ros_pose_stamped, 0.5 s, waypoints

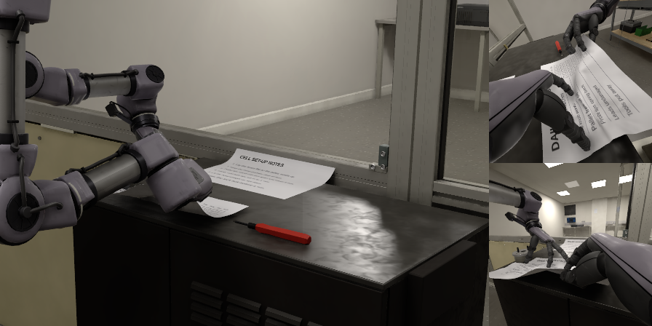R 436 -137 61, 28 71 -65, 91 2 41, 12, tips 21 39 125, 21 53 123, 5 80 125, -14 80 122, -35 80 110. L 518 13 21, -37 0 -93, -9 100 4, 96, tips 16 10 123, 24 -88 126, 5 -151 104, -20 -142 100, -44 -121 86. Base. Camera -658 -1195 515, 76 60 -25, 63 -78 1
right_pose: {position: {x: 0.4357, y: -0.1367, z: 0.0611}, orientation: {x: -0.576, y: -0.701, z: -0.399, w: 0.131}}
right_gripper: {position: 0.0119}
right_thumb: {thumb_x: 0.0207, thumb_y: 0.0393, thumb_z: 0.1246}
right_index: {index_x: 0.0210, index_y: 0.0528, index_z: 0.1229}
right_middle: {middle_x: 0.0050, middle_y: 0.0796, middle_z: 0.1253}
right_ring: {ring_x: -0.0137, ring_y: 0.0796, ring_z: 0.1218}
right_little: {little_x: -0.0350, little_y: 0.0799, little_z: 0.1097}
left_pose: {position: {x: 0.5182, y: 0.0128, z: 0.0213}, orientation: {x: 0.049, y: -0.980, z: -0.009, w: 0.190}}
left_gripper: {position: 0.0960}
left_thumb: {thumb_x: 0.0160, thumb_y: 0.0105, thumb_z: 0.1234}
left_index: {index_x: 0.0242, index_y: -0.0880, index_z: 0.1256}
left_middle: {middle_x: 0.0050, middle_y: -0.1511, middle_z: 0.1045}
left_ring: {ring_x: -0.0198, ring_y: -0.1424, ring_z: 0.0999}
left_little: {little_x: -0.0441, little_y: -0.1213, little_z: 0.0864}
base: {forward: 0.0000, left: 0.0000, turn_left: 0.000}

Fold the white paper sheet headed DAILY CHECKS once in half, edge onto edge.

right_pose: {position: {x: 0.4375, y: -0.1365, z: 0.0625}, orientation: {x: -0.579, y: -0.701, z: -0.392, w: 0.140}}
right_gripper: {position: 0.0000}
right_thumb: {thumb_x: 0.0216, thumb_y: 0.0462, thumb_z: 0.1224}
right_index: {index_x: 0.0204, index_y: 0.0459, index_z: 0.1195}
right_middle: {middle_x: 0.0050, middle_y: 0.0799, middle_z: 0.1252}
right_ring: {ring_x: -0.0141, ring_y: 0.0802, ring_z: 0.1218}
right_little: {little_x: -0.0350, little_y: 0.0801, little_z: 0.1097}
left_pose: {position: {x: 0.5171, y: 0.0132, z: 0.0090}, orientation: {x: 0.060, y: -0.980, z: -0.007, w: 0.190}}
left_thumb: {thumb_x: 0.0163, thumb_y: 0.0076, thumb_z: 0.1238}
left_index: {index_x: 0.0244, index_y: -0.0878, index_z: 0.1256}
left_middle: {middle_x: 0.0050, middle_y: -0.1504, middle_z: 0.1043}
left_ring: {ring_x: -0.0196, ring_y: -0.1429, ring_z: 0.1002}
left_little: {little_x: -0.0444, little_y: -0.1215, little_z: 0.0861}
